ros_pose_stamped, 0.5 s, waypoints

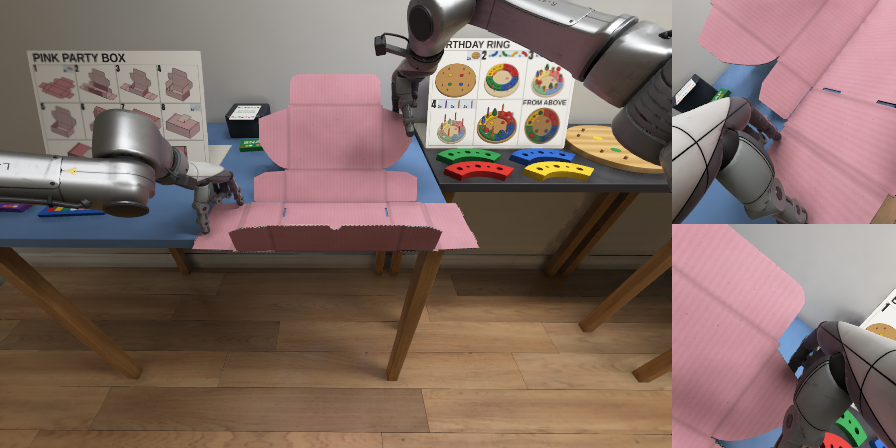R 782 -144 949, -5 0 -100, 100 0 -5, 77, tips 6 -31 124, 17 79 124, 7 47 80, -11 43 71. L 610 240 817, -1 1 -100, -91 41 1, 59, tips 10 -1 135, 15 -107 136, 6 -47 76, -11 -44 68. Base. Head 0 41. Camera 138 -1 1206, 75 0 -66, 0 -100 0
right_pose: {position: {x: 0.7816, y: -0.1438, z: 0.9493}, orientation: {x: -0.706, y: -0.708, z: 0.021, w: 0.017}}
right_gripper: {position: 0.0772}
right_thumb: {thumb_x: 0.0063, thumb_y: -0.0306, thumb_z: 0.1236}
right_index: {index_x: 0.0168, index_y: 0.0786, index_z: 0.1237}
right_middle: {middle_x: 0.0066, middle_y: 0.0469, middle_z: 0.0803}
right_ring: {ring_x: -0.0109, ring_y: 0.0433, ring_z: 0.0713}
left_pose: {position: {x: 0.6102, y: 0.2398, z: 0.8167}, orientation: {x: -0.545, y: 0.838, z: 0.008, w: 0.001}}
left_gripper: {position: 0.0592}
left_thumb: {thumb_x: 0.0105, thumb_y: -0.0014, thumb_z: 0.1347}
left_index: {index_x: 0.0150, index_y: -0.1067, index_z: 0.1357}
left_middle: {middle_x: 0.0065, middle_y: -0.0468, middle_z: 0.0760}
left_ring: {ring_x: -0.0106, ring_y: -0.0437, ring_z: 0.0679}
base: {forward: 0.0000, left: 0.0000, turn_left: 0.000}
head: {pan: -0.001, tilt: 0.720}

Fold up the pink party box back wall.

right_pose: {position: {x: 0.7812, y: -0.1433, z: 0.9497}, orientation: {x: -0.706, y: -0.708, z: 0.018, w: 0.020}}
right_gripper: {position: 0.0762}
right_thumb: {thumb_x: 0.0058, thumb_y: -0.0323, thumb_z: 0.1230}
right_index: {index_x: 0.0166, index_y: 0.0791, index_z: 0.1235}
right_middle: {middle_x: 0.0066, middle_y: 0.0469, middle_z: 0.0804}
right_ring: {ring_x: -0.0111, ring_y: 0.0440, ring_z: 0.0717}
left_pose: {position: {x: 0.6079, y: 0.2412, z: 0.8075}, orientation: {x: -0.547, y: 0.837, z: 0.002, w: 0.001}}
left_gripper: {position: 0.0347}
left_thumb: {thumb_x: 0.0113, thumb_y: -0.0278, thumb_z: 0.1342}
left_index: {index_x: 0.0179, index_y: -0.0754, index_z: 0.1373}
left_middle: {middle_x: 0.0065, middle_y: -0.0469, middle_z: 0.0708}
left_ring: {ring_x: -0.0106, ring_y: -0.0447, ring_z: 0.0619}
base: {forward: 0.0004, left: 0.0000, turn_left: 0.000}
